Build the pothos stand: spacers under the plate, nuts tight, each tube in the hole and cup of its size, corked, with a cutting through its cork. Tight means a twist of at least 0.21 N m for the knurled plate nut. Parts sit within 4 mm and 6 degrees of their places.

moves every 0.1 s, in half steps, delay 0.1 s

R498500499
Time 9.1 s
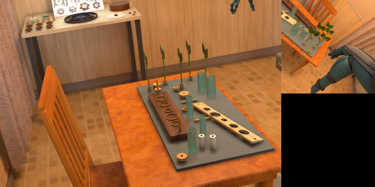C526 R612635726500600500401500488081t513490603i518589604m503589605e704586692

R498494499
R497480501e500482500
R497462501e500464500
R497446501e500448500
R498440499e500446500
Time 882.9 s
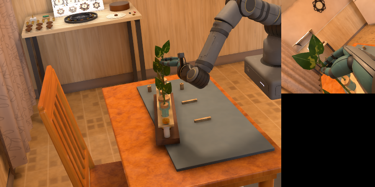C526 R506646614413503549549506587001t513533603i518546605m503547605e580595605

R498504502
R498504502
R500504502
R500504502
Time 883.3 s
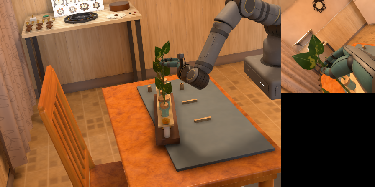C526 R506647614413503549549506587001t513533603i518546605m503547605e579595605

hold
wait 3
R498502500500500498500
R496504499501500496500
R494508499
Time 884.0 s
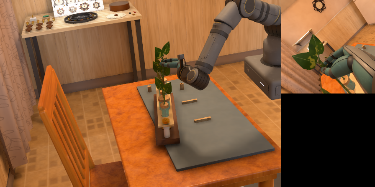C526 R506648614413503549549506587001t513533603i518546605m503547605e579596605

R492510500503500495500
R494510499503500493500
R493512497503500493500
R493512497503500493500
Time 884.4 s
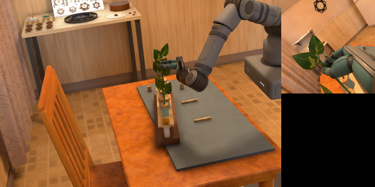C526 R505649613413505549549504587001t513533603i518546605m503547605e578598604

R494516499
R496518501501498496500
R498524500
R500526502
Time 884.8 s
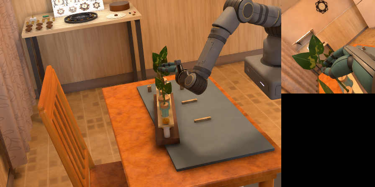C526 R504652613413507549549501587001t513533603i518546605m503547605e577600603

R501530504500500500500
R501532504
R499532504t500504499i499497499
R498532502
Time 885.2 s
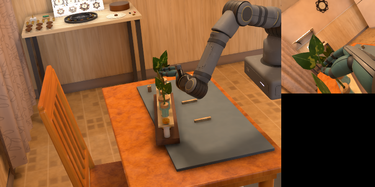C526 R504657613413507549549500587001t513533603i518546605m503547605e576603603

R498530502
R500530502
R500530500
R500530500
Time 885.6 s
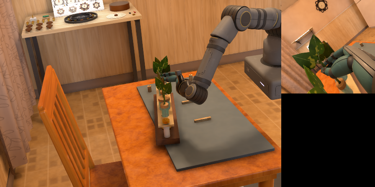C526 R504663613413507549549500587001t513532604i517546605m503547605e575607602

R500528500
R500526502
R498520502
R499516504
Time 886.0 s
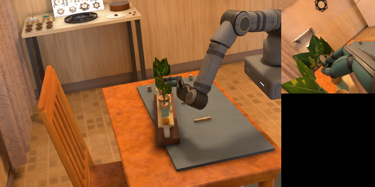C526 R504668613413507549549500587001t513532604i517546605m503547605e574611601

R499512504
R500512502
R500508500
R500506500
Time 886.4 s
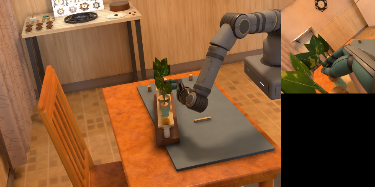C526 R504671613413507549549500587001t513532604i517546605m503547605e574613601

hold
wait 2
Rt500502500i500499500m500499500
Rt499500500i500499500m500499500
Rt500499500i500501500m500501500
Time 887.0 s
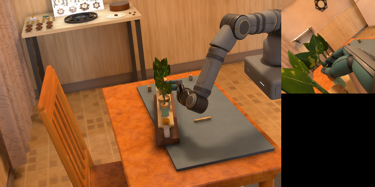C526 R504671613413507549549500587002t513532604i517546605m503547605e574614601

Rt500498500i500502500m500502500
Rt500498500i500503500m500503500
Rt500495500i500506500m500506500
Rt500495500i500506500
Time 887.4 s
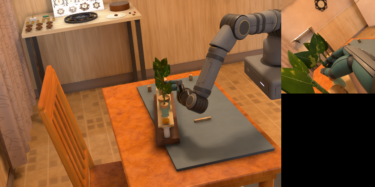C526 R504671613413507549549500587006t513530604i517548605m503549605e574614601

Rm500504500
hold
Rt500499500
hold
Rt500499500
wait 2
R502500500
R508500498i500501500
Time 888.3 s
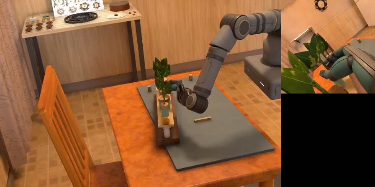C526 R504671613413507549549500587016t513525604i517554605m503554605e574614601

R517500492
R526500488t500499500m500501500
R534498485
R539498482t500498500i500501500m500502500
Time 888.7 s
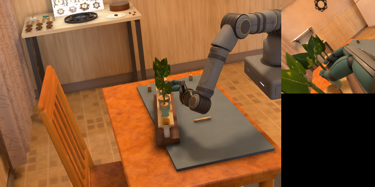C526 R507672611413507549549500587017t513524604i518554605m503554605e574613600

R543498479m500501500
R547498478t500497500i500504500m500503500
R550498477m500503500
R553496479t500497500i500503500m500503500
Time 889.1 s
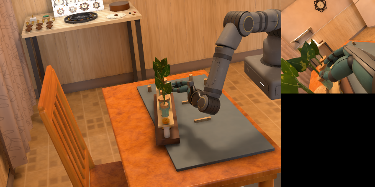C526 R514671607413507548549501587022t512522604i518557605m503557605e576611598

R555494481t500494500i500506500m500506500
R554490487t500497500i500503500m500503500
R550488496t500492500i500507500m500507500
R546488503t500497500i500502500m500502500
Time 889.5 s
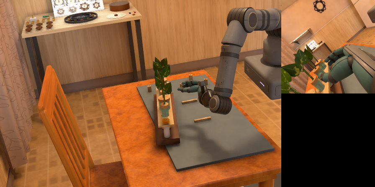C526 R524670604413507548549500587032t512518604i518562605m503562605e579607596

R542486508t500493500i500507500m500507500e522472489
R539484510t500498500i500502500m500502500e530470486
R539482510t500493500i500507500m500507500e528470488
R537484511t501498500i500502500m500502500e520474496
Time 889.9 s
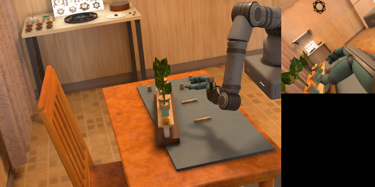C526 R531668605413507548548501587043t512512604i518567605m503567605e583602595

R535486509t501493500i500506500m500507500
R530490508t500498500i500501500m500501500
R524492505t500493500i500506500m500506500
R515494505t500489500i500510500m500510500
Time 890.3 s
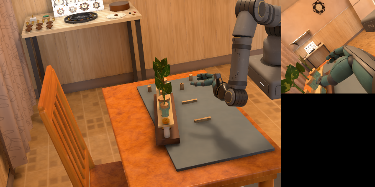C526 R538666606413507548549500587053t513507604i518572605m503572605e586598595

Rt500485499i500514499m500515500
Rt500487499i500511499m500513500
Ri500507499
hold
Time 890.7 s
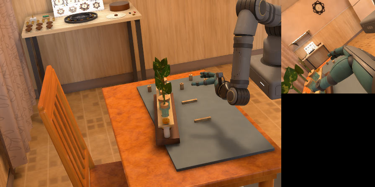C526 R539665606413507549549500587081t513491603i518587605m503588606e586597595

hold
hold
hold
hold
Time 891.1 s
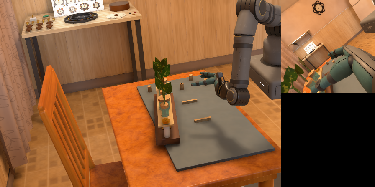C526 R539665606413507549549500587081t513489603i518589604m503590605e586597595

hold
hold
hold
hold
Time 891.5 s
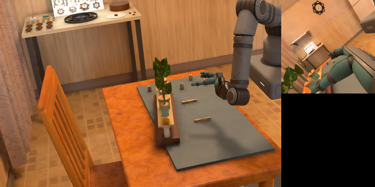C526 R539665606413507549549500587081t513489603i518589604m503590605e586597595

done
